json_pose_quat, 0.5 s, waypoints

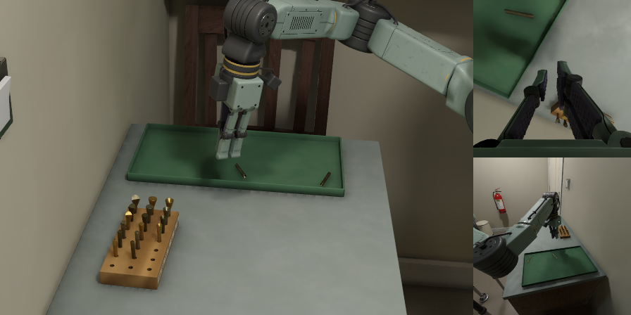R 715 9 111, 14 2 -99, -54 84 -6, 14. Base. Camera 635 1270 790, 4 -87 -49, -100 -7 4
{"arm": {"position": [0.715, 0.009, 0.111], "rotation": [0.068, -0.282, 0.957, -0.010], "gripper": 0.014}, "base": [0.000, 0.000, 0.000]}

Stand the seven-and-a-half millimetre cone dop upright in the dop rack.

{"arm": {"position": [0.699, -0.035, 0.110], "rotation": [0.005, -0.003, 1.000, -0.009]}}
